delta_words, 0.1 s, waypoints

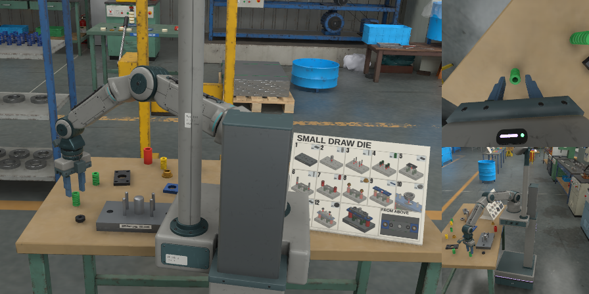R -456 755 1474, 0 100 0, 60 0 80, 43. Base. Camera 809, 1 37 93, 100 -3 0

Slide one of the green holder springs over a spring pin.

R down 17 tipaway 0 B500500500
